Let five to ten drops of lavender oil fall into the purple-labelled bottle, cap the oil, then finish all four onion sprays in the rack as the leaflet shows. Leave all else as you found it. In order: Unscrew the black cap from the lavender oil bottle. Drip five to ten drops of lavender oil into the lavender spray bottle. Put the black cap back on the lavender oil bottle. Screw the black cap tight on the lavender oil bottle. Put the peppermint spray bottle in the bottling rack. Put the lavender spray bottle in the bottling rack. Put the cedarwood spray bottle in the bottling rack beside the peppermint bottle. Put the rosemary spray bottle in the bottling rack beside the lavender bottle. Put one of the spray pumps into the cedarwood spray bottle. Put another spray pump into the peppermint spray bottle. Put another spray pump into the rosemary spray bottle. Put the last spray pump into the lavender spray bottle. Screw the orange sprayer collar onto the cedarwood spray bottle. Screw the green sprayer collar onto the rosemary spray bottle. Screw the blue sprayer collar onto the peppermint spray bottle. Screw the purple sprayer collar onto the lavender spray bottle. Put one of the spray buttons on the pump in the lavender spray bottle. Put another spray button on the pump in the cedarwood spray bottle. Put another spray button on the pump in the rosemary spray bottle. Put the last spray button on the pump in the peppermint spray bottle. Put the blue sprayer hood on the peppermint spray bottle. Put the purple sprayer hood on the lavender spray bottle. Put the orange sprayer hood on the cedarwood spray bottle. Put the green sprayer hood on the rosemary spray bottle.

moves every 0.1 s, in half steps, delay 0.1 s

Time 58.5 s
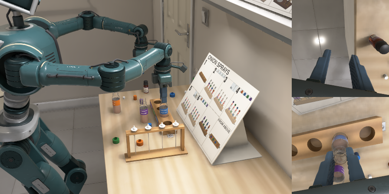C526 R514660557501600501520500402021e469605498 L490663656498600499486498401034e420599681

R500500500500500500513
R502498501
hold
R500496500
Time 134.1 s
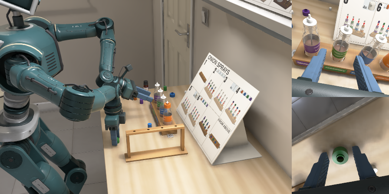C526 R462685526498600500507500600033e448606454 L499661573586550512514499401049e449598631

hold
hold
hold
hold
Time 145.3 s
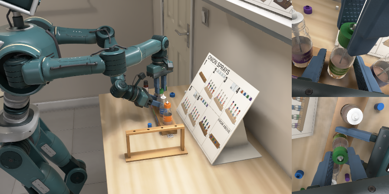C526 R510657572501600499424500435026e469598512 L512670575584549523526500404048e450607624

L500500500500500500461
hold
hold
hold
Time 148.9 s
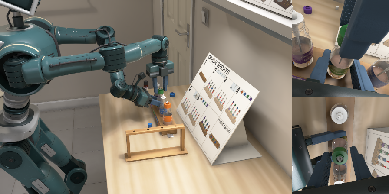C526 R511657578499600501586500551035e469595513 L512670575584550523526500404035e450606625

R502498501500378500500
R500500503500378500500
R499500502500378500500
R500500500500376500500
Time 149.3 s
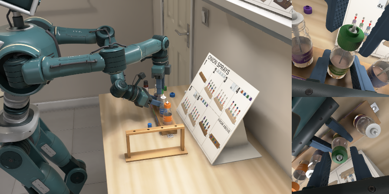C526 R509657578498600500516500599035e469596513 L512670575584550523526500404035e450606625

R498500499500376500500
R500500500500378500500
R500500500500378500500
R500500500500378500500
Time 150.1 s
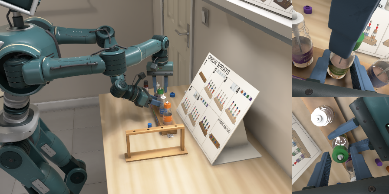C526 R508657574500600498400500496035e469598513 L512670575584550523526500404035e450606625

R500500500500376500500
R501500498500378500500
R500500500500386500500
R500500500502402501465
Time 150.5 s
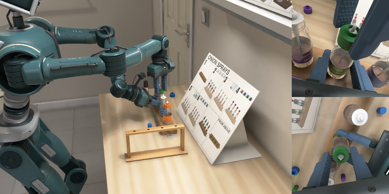C526 R510657573502600499439500420035e469599513 L512670575584550523526500404035e450606625

R500502500500440500500
R500500500500478500500
hold
R500500500500506500500
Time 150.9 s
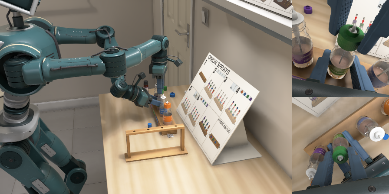C526 R511657573502600500482501402026e469599512 L512670575584550523526499404035e450606625

R500500500500538500500
R500500500500576500500
R499500502500602500500
R500500503500614500500e499494502
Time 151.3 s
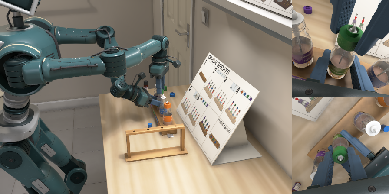C526 R510657573501600500448500414025e469599512 L512670575584550523526500404035e450606625

R499500502500620500500
R499500502500620500500
R499500502500620500500
R500498500500620500500
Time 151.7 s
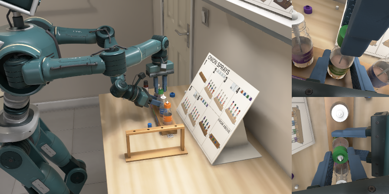C526 R509657573501600498404500472025e469598513 L512670575584550523526499404035e450606625

R502498501500620500500
R502500501500620500500
R502500501500622500500
R500500503501620498500
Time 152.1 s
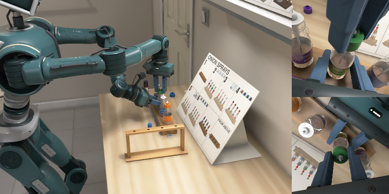C526 R508657575499600498416500555025e469598513 L512670575584550523526499404035e450606625

R500500503501620498500e500490500
R500500503500620500500
R502498501500620500500
R500498500500620500500
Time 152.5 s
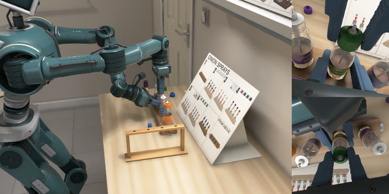C526 R509657577498600499487501599025e469596513 L512670575584550523526500404035e450606625

R500498500500620500500
R499498502500620500500
R500498503500620500500
R502498501500620500500
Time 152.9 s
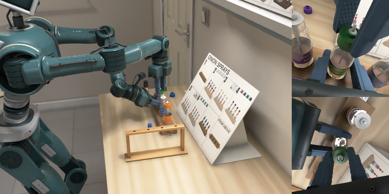C526 R511657578498600500575501567025e469596513 L512670575584550522526499403035e450606625

R502498501501612498500
R502498501501598498500
R500498500500562500500
R500498500
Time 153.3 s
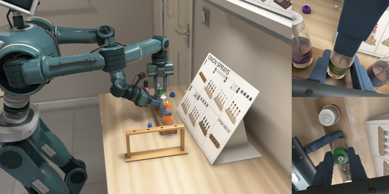C526 R512657577499600502600501506026e469595513 L512670574584550521525499403034e450606625

hold
R500498500500504500500
hold
hold
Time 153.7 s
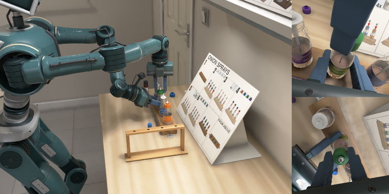C526 R512657577499600502600501496026e469595513 L512670574584550522525500403034e450606625

hold
hold
hold
hold
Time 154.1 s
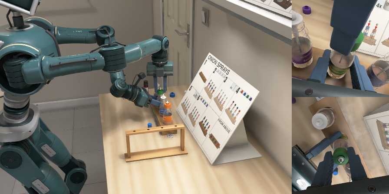C526 R512657577499600502600501496026e469595513 L512670574584549522525500403034e450606625

hold
hold
hold
R501496498500502500514 L502502501500498500515
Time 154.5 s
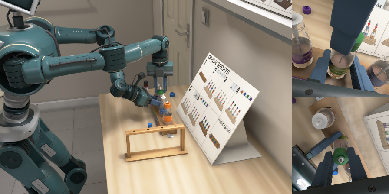C526 R512657577499600502600501496026e469595513 L512670574584549522525500403034e450606625

R500496497500502500513
L500500500
hold
R500496500 L493496497
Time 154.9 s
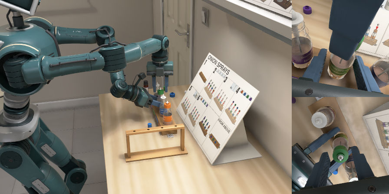C526 R512656577499600502600501495039e469595513 L512670575584549522526500403049e450606625

R500480500 L478488493
R500464500 L460476489499500502500
R500456500 L442468492498498506500
R500462500 L436468510496498512495
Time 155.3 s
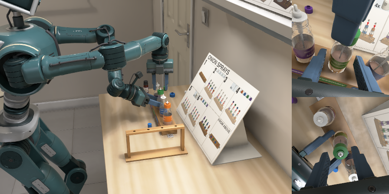C526 R512653577499600502600501495039e469593513 L508668573584550522526500403049e450605625

R499478502 L447480547494500521500
L462492582493500528500e481472600
L474500607492500532500e468474620
L483502614490500535500
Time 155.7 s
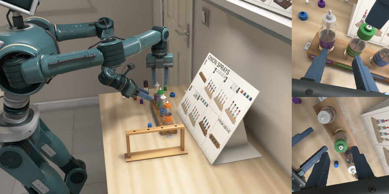C526 R512647577499600502600501495039e468590513 L497663582576561520526499404044e448598638

L492504616489500540500
L508504612489500542500
L534504604489500545500
L561502587488500544500
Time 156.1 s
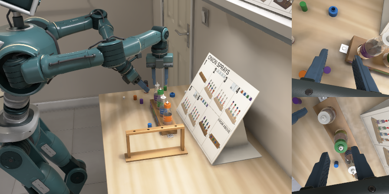C526 R512647577499600502600501495039e468590513 L495664605557581515526499404044e437593661

L585498560487500538500
L593502534491500534500
L589510517493500528500
L578518511494500523500
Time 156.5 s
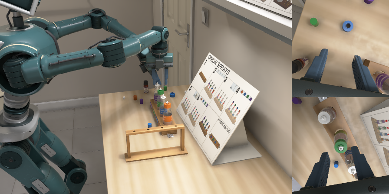C526 R512647577499600502600501495039e468590513 L512664619531595507527498404044e438594661

L559526509495500516500
L536536503
L517534501500502503500
R500500500 L506518499
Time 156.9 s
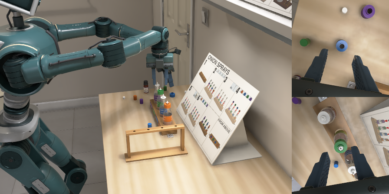C526 R512647577499600502600501495039e468590513 L525669622519598503527498404044e445602647

L501504498
hold
hold
hold
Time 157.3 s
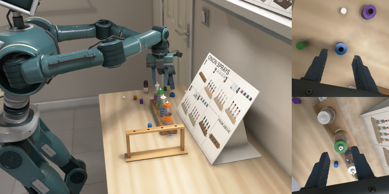C526 R512647577499600502600501495039e468590513 L525671621519598503527498404044e445603646

hold
R500502500
hold
hold
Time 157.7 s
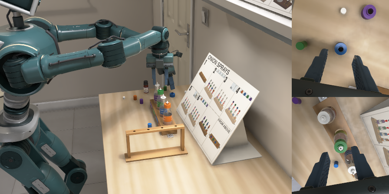C526 R512648577499600502600501495039e468590513 L525671621519598503527498404044e445603646

hold
hold
hold
hold
